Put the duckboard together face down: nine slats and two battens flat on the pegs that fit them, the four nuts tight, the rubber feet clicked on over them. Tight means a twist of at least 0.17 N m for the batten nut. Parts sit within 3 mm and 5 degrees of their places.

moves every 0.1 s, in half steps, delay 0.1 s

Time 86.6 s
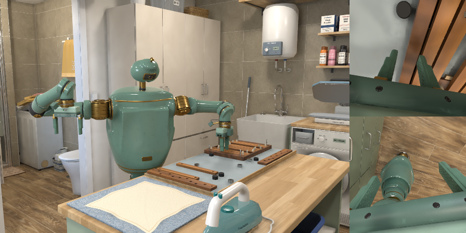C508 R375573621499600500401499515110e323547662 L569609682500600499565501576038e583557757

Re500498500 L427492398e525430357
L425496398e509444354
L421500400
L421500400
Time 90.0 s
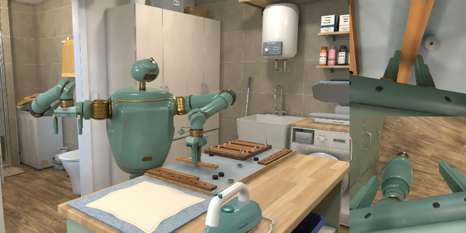C508 R375573621499600500401500515110e323546662 L527610629499600500566501576027e574534681

L512488517500480500500
L529478537500458500500
L549470560500432500500
L565472576502412499500e538464591
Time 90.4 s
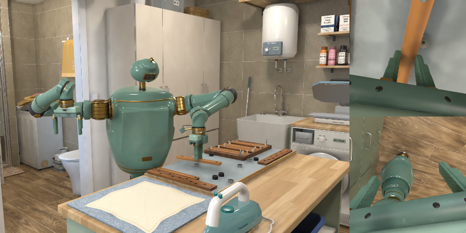C508 R375573621500600500401500515110e323546662 L531607634499600499549501587027e576532686

L572474586502400499500
L572476590503396501500e540504615
L570478591503396501500e540536622
L572482590504396499500e532550622
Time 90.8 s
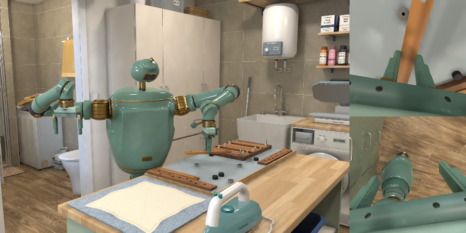C508 R375573621500600500401500515110e323547662 L544602649499600499487501599027e584529708

L572484590504396499500e520556626
L572486590504396499500e507566624
L572488590504396499500
L570492593504394499500
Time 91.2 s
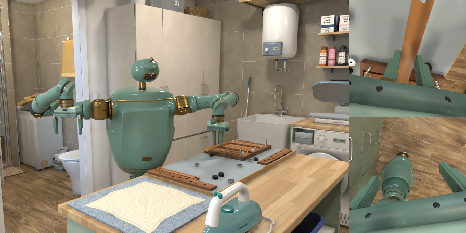C508 R375573621500600500401500515110e323546662 L560598671499600499417500555027e588541735

L568496593502394499500
L568500593502396499500
L570506591504396499500
L569514589504398499500e450550579
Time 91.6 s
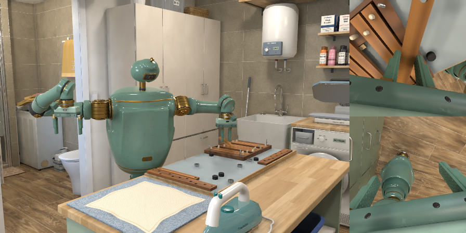C508 R375573621500600500401500515110e323547662 L575598690499600499402499482027e582558759

L561526583504408499500e450544567
L550536570502422499500
L532538546502450499500
L516532524501474497500
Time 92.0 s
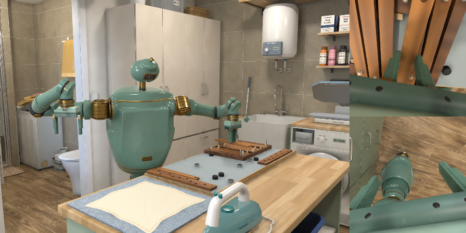C508 R375573621500600500401500515110e323546662 L586604706499600500431499428027e571567773

L507520508
hold
hold
hold
L498512501
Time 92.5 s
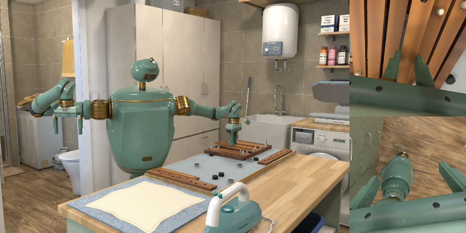C508 R375573621499600500401500515110e323546662 L588607707501600500435501424027e569569775

L498524501e494518500
L500528500e492524501
L500526500
L500516500
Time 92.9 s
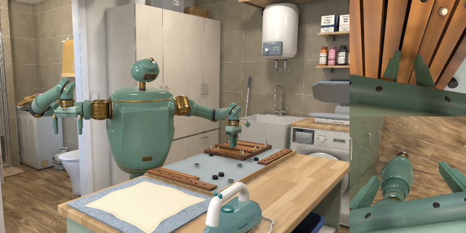C508 R375573621499600500401500515110e323546662 L588611708501600501435501424027e568572775

L500506500
hold
hold
L498500501501500502514
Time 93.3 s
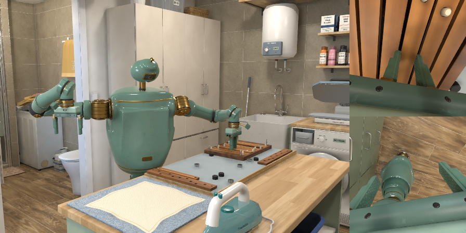C508 R375573621499600500401500515110e323546662 L588614707501600500435501424027e567574775

L498500501501500502508
hold
hold
L499498498
L489486487
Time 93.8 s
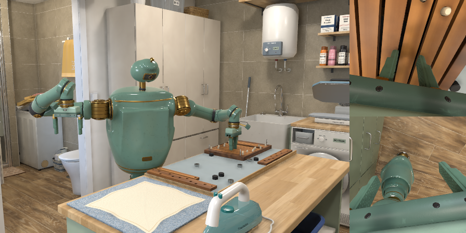C508 R375573621499600500401500515110e323546662 L587614707500600501435500424035e567573775

L477476468
L454474437e545466456
L433478412
L423484399
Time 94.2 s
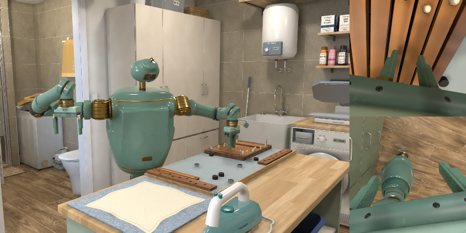C508 R375573621499600500401500515110e323546662 L582610700500600501435500424035e573568770

L420488398498500501465
L418492396
L416494397e536418360
Re501506496 L414496398e519432351
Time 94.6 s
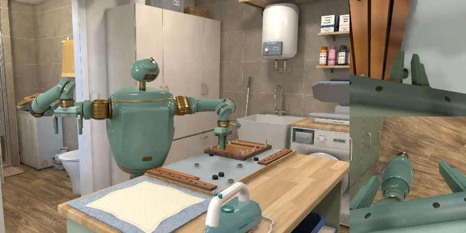C508 R375573621499600500401499515110e323546662 L566608679500600501435501424000e586551748

L414496398
L410498399
L411500401
L410500399
